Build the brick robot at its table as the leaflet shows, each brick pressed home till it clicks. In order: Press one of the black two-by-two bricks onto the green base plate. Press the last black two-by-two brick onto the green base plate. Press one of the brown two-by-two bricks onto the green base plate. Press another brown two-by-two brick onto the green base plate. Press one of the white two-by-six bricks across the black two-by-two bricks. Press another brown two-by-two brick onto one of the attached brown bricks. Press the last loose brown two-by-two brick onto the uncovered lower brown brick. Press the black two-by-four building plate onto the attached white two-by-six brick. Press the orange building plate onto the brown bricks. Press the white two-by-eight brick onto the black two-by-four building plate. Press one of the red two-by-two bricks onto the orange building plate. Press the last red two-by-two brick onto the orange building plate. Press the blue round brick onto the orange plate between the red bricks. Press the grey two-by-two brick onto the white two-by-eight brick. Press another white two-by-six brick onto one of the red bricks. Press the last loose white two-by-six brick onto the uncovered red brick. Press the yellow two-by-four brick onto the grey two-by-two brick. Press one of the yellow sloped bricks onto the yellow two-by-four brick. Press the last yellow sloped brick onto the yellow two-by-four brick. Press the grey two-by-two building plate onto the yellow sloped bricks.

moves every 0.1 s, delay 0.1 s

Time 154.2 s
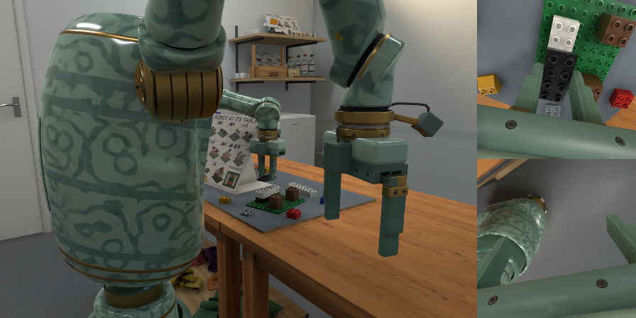C512 R538549357499600501529501404110e501443322 L523576529499600500576501436031e463505565

L500503500
L500500500
hold
hold
L502501500500499501500
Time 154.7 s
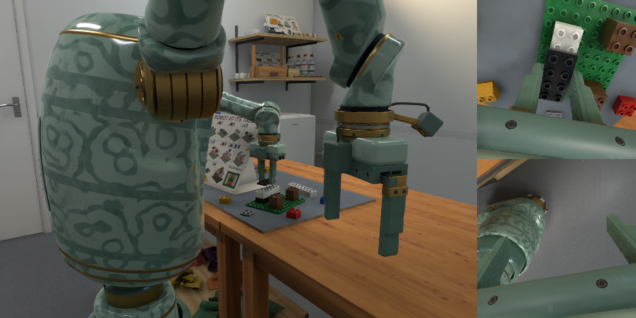C512 R538549357499600500529501404110e501443322 L523579530499600500576501435031e463506565

L504503500
L503506500
L500507500
L499506500
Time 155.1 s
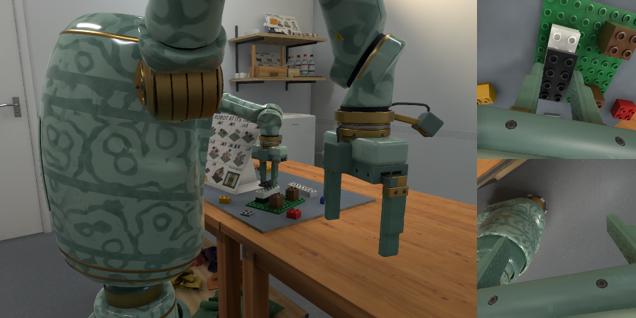C512 R538549357499600500529501404110e501443322 L524581530498600500577502436031e465506564

L500504500
L500503500
L500503500
hold
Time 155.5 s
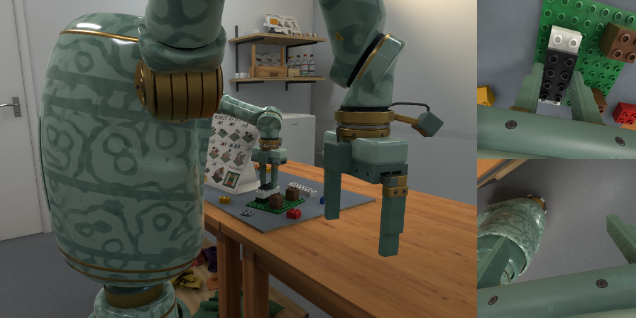C512 R538549357499600500529501404110e501443322 L524583530498600500577502436031e465507564

hold
L500505500
L500509500
L499513500
L499516500
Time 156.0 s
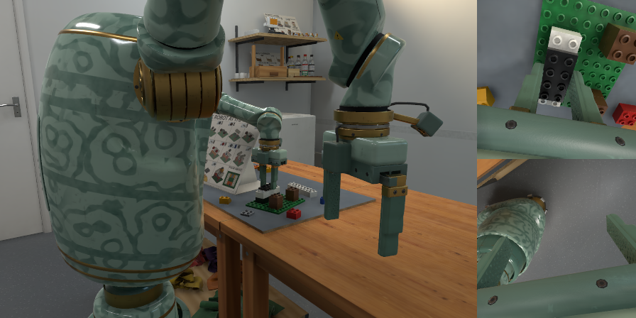C512 R538549357499600501529501404110e501443322 L524583530498600501577502436031e465508564

L499514500
hold
hold
L499507500
L499501500499500501515
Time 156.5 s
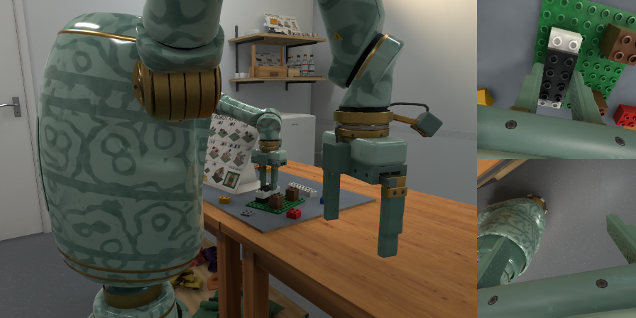C512 R538550357499600501529501404110e501443322 L524584530499600501577502436031e465508564

L499499500
hold
hold
L500498499
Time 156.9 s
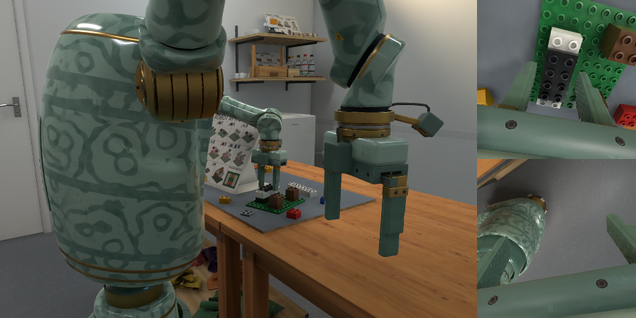C512 R538549357499600500529501404110e500443322 L524584530498600500577502436046e465508564

L500493500
L500487500
L499490500500500499500
L500496500500500498500
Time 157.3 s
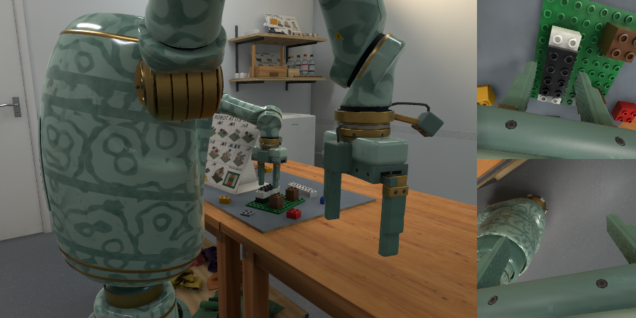C512 R538549357499600500529501404110e501443322 L524581530498600500577502436046e465507565

L500500500500500498500
L500500500
hold
L500499500500500500465
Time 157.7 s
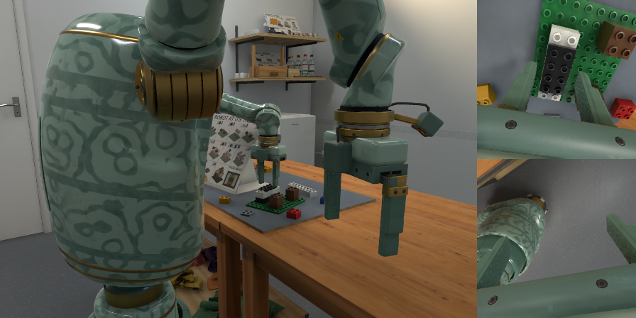C512 R538549357499600500529501404110e501443322 L524580530500600500577500436046e464506565

hold
hold
hold
L499500500
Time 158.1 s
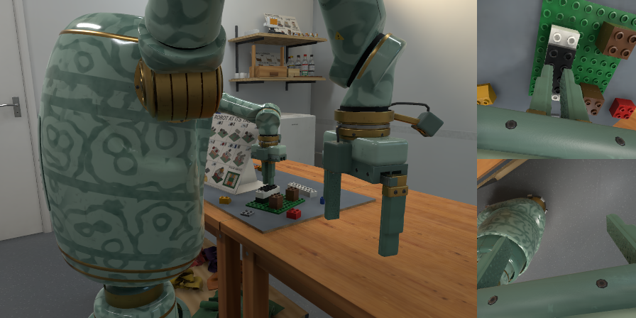C512 R538549357499600500529501404110e501443322 L524580530500600500577500436011e464506565

L499502500
L500503500
L500506500
L500508500
L499510500
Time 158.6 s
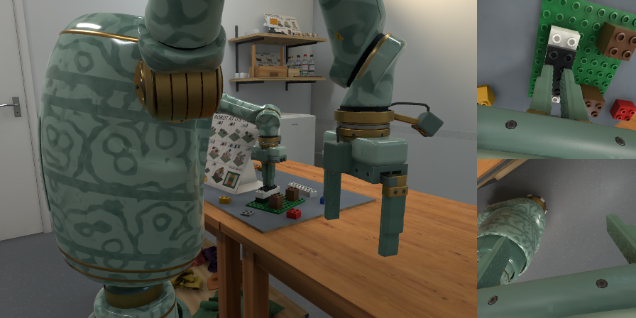C512 R538549357499600500529501404110e501443322 L524581530500600500577500436011e464507565

L499513500
L499514500
hold
hold
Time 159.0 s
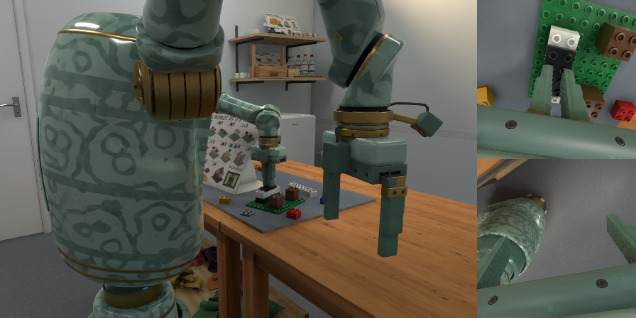C512 R538549357499600501529501404110e501443322 L524581530500600501577500436011e464507565

L499506500
L499497500499499500500
L499486500499498500500
L500473500500496499535
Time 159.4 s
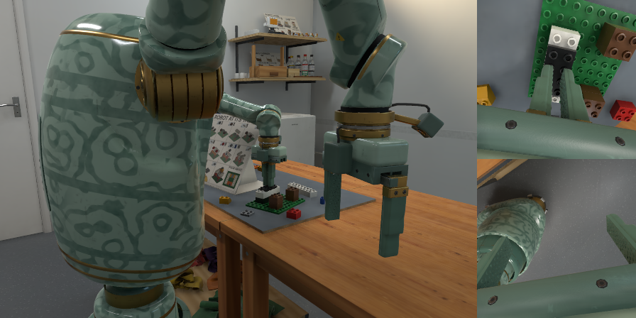C512 R538550357499600500529501404110e501443322 L524581530499600500577500437011e464507565

L502463501500491500500
L505458504500486500500
L512456508500483500500
L518458512500481500500
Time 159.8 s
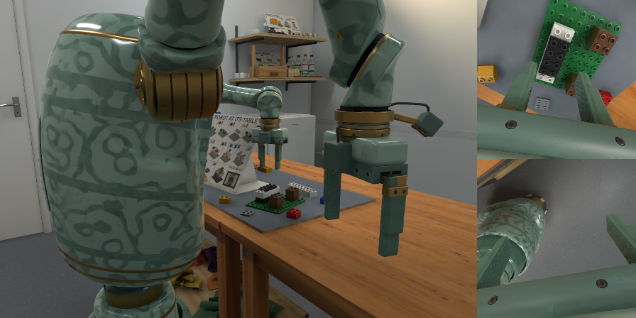C512 R538549357499600500529501404110e500443322 L526565531500600500586500449046e463502565

L526464517500481500500
L533473521500481501500
L538482525500482501500
L540490526500482500500
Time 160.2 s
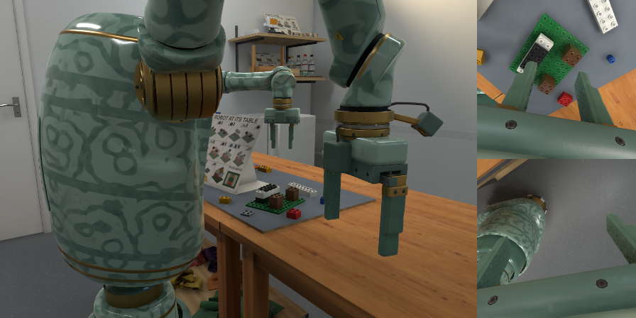C512 R538549357499600500529501404110e501443322 L538551539500600500597500476046e469497564

L541496527501481499500
L542499528501481499500
L542501527501482499500
L539501526501483500500
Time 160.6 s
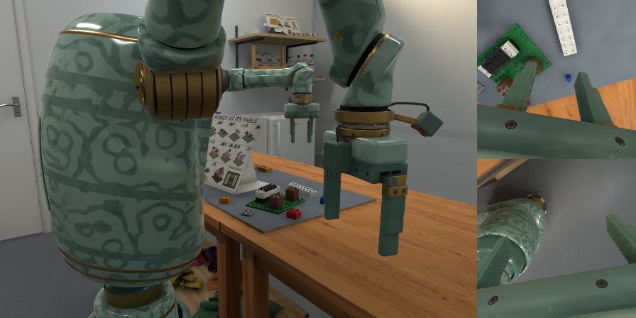C512 R538549357499600500529501404110e501443322 L556549550500600499600501503046e482495558

L534501523501485500500
L527501518501488499500
L515501511501493499500
hold
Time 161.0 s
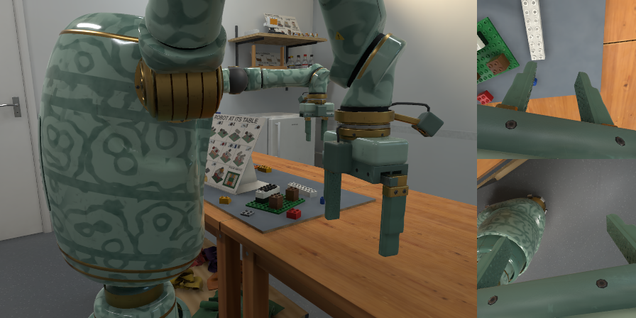C512 R538549357499600500529501404110e501443322 L569549558499600499597501524046e497495548

hold
L500500500
hold
hold
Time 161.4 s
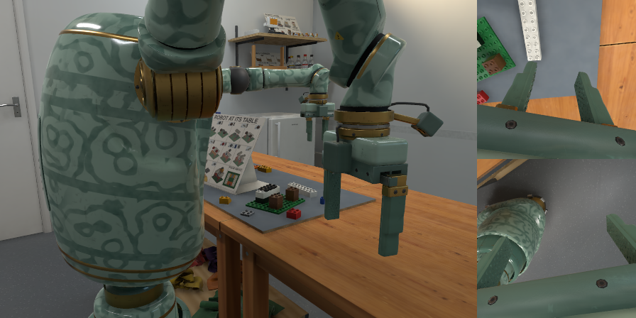C512 R538549357499600500529501404110e501443322 L570549559500600499597500524046e498495547

B499502500
B497505498
L499500501 B495509495
B493513493
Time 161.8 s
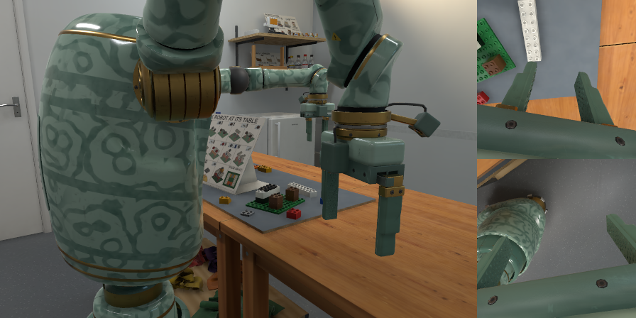C512 R537550358499600501529501404110e500443323 L569549559500600500597500524046e498495547

B490516492
B488520490
B486524488
B485527486
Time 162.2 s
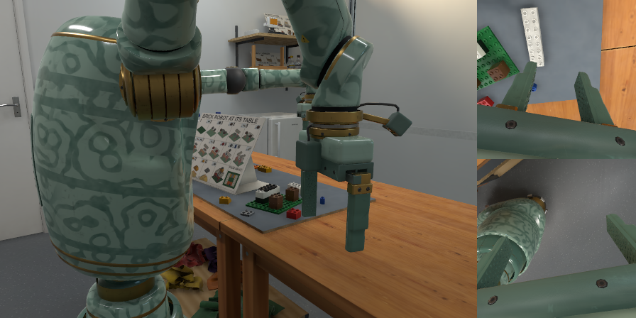C512 R529550361499600501526501403110e491443327 L566549562500600500598500521046e495495551

B483530485
B481534484
B480536482
B478539480
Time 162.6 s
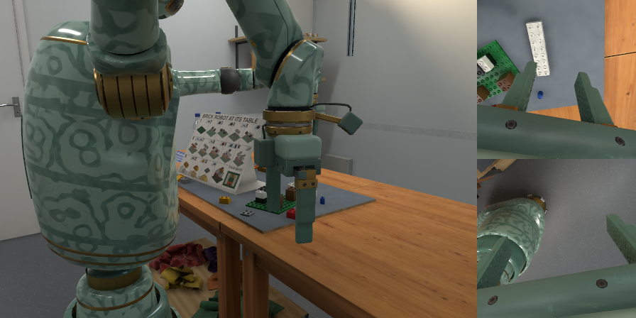C512 R515550368499600501522501402110e476443335 L562549567500600500599500517046e490495559

B477541479
B476543478
B474546478
B473547477
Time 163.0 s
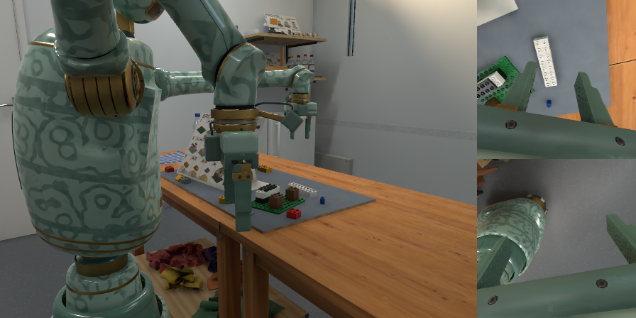C512 R496550378499600501515501401110e457443347 L556549573500600500599500510046e484495570

B473548476
B473550475
B472551474
B472551474
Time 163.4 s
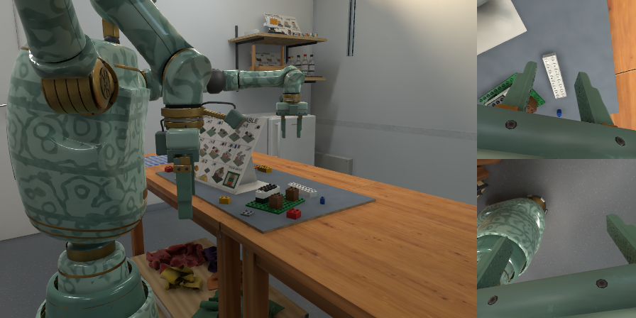C512 R476550391499600501508501400110e434443363 L549549582500600500600500503046e478495583

B472551475
B472551475
B472550475
B472550475
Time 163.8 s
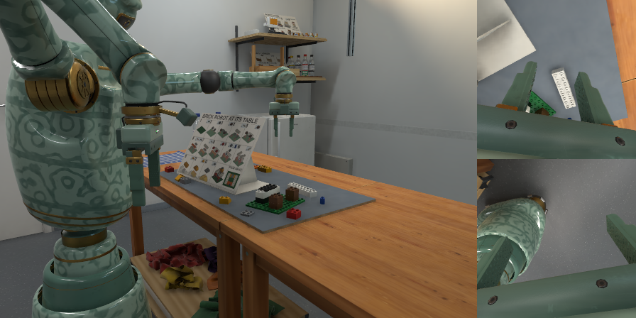C512 R455550406499600501500501400110e412443381 L543549591500600500600500495046e472495597

B472549476
B473547476
B475546477
B476544478
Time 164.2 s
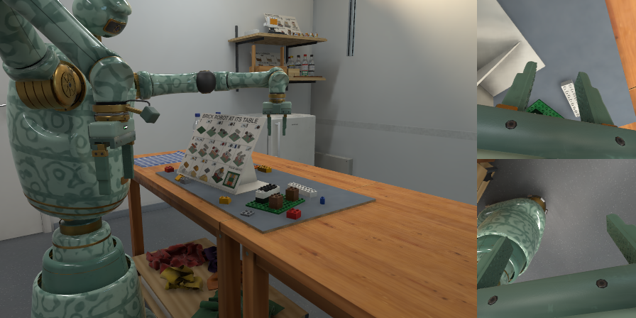C512 R437549422500600501493501400110e391443400 L538549600500600500599500488046e467495612

B476542479
B477540480
B479537481
B481534483
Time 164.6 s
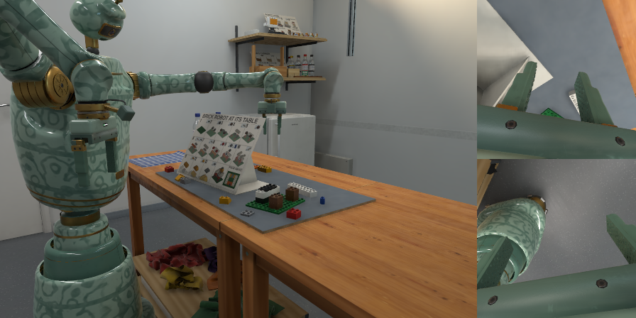C512 R422549437500600501487501401110e375443418 L534549608500600500598500482046e464495624

B482532484
B484529485
B486525487
B488521490
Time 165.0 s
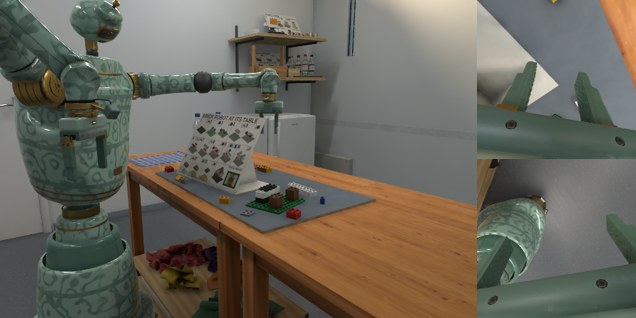C512 R412549448500600501482501402110e363443433 L532549614500600500597500477046e463495634

B489518491
B491515493
B494511495
B497506497
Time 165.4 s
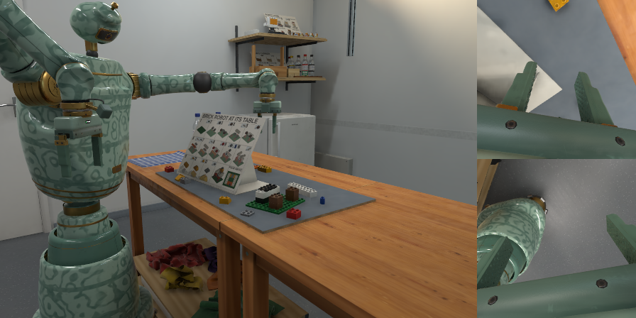C512 R406549455500600501480501402110e357443441 L530549617500600500597500475046e462495640

B498503498
hold
hold
hold
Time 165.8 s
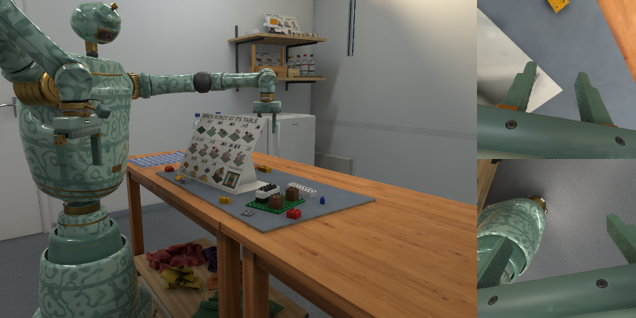C512 R405549456500600501479501402110e356443443 L530549618500600500597500475046e462495641

hold
hold
hold
L495503511500495500500
L491507522500490500500
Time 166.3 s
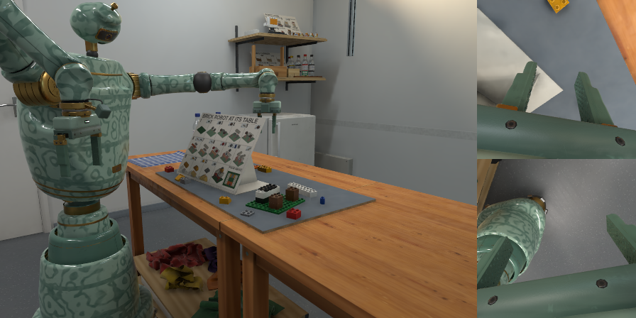C512 R405549456500600501479501402110e356443443 L530549618500600500597500475046e462495641

L487510532500485500500
L485512537500482500500
L484513539500482500500
L484513539500482500500
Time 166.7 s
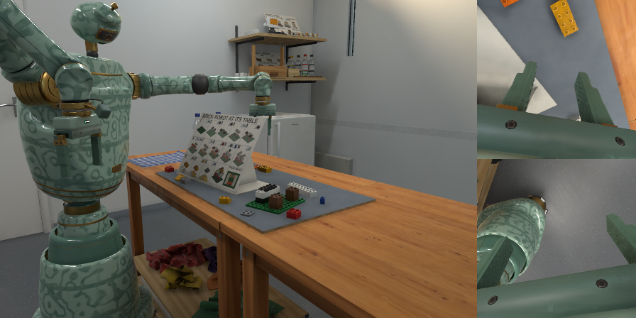C512 R406549456500600501479501402110e356443443 L525553630500600500600500495046e457498653

L484513539500481500500
L484514539500481500500
L484513539500481500500
L484513539499481500500
